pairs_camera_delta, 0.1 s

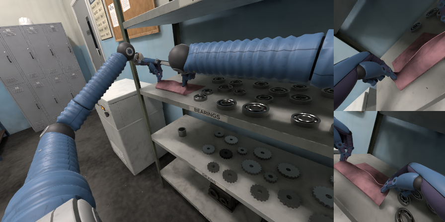R 86 -135 715, 0 55 83, 53 -71 47, 0, tips 17 35 144, 15 48 143, 6 36 74, -9 36 58. L -50 -185 866, 34 76 56, -70 60 -40, 0, tips 17 -42 143, 15 -51 142, 7 -37 70, -9 -35 58. Camera 1255, -16 -88 -44

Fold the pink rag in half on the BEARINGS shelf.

R: position x=+15 y=-8 z=+12 rotation rx=-2.5 ry=-1.2 rz=+4.4 grip=+1 thumb thumb_x=+1 thumb_y=+32 thumb_z=-6 index index_x=+6 index_y=-30 index_z=-17 middle middle_x=+1 middle_y=+0 middle_z=-3 ring ring_x=+0 ring_y=+0 ring_z=+0 | L: position x=+12 y=-10 z=+12 rotation rx=-4.6 ry=-2.3 rz=+5.0 thumb thumb_x=+2 thumb_y=-30 thumb_z=-7 index index_x=+4 index_y=+28 index_z=-15 middle middle_x=+1 middle_y=+0 middle_z=-3 ring ring_x=+0 ring_y=+0 ring_z=+0
